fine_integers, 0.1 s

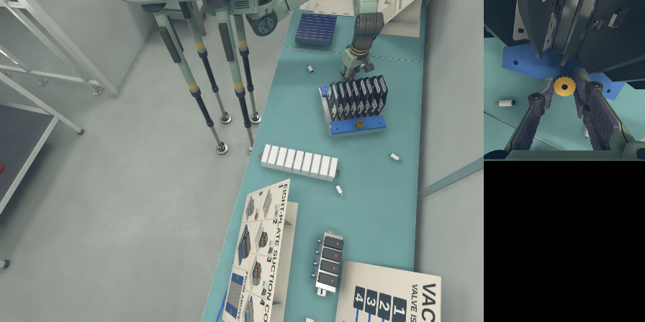R 582 -247 84, 0 0 -100, -89 -46 0, 28. Base. Camera 326 -969 947, -15 37 -91, 99 8 -13
58210,-24671,8429,26816,-16284,16,2804,0,0,0

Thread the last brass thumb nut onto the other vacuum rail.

58235,-24574,8129,26817,-16280,7,38,1,4,0
